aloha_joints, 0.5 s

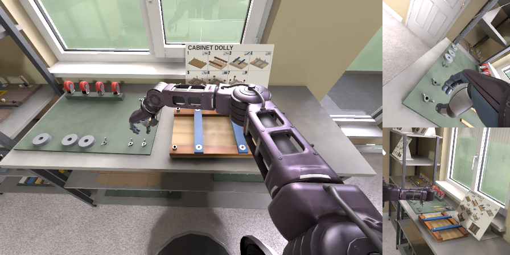R joints 83 18 -95 76 92 -45 -13, 553 66 84, 0 -1 -100, 38 93 -1, 28, tips 12 19 104, 19 59 105, 5 59 106, -8 34 55, -18 33 50. Torso joints 576. Base. Head -15 49. Camera 127 -21 554, 63 -17 -75, -26 -97 0
[1.441, 0.322, -1.659, 1.334, 1.614, -0.789, -0.222, 0.34, 0.012, 0.019, 0.104, 0.019, 0.059, 0.105, 0.005, 0.059, 0.106, -0.008, 0.034, 0.055, -0.018, 0.033, 0.050, 0.576, 0.000, 0.000, 0.000, -0.261, 0.854]

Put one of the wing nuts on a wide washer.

[1.455, 0.302, -1.682, 1.309, 1.635, -0.769, -0.231, 0.34, 0.012, 0.019, 0.105, 0.020, 0.060, 0.105, 0.005, 0.059, 0.106, -0.008, 0.034, 0.055, -0.018, 0.033, 0.050, 0.575, 0.000, 0.000, 0.000, -0.259, 0.854]
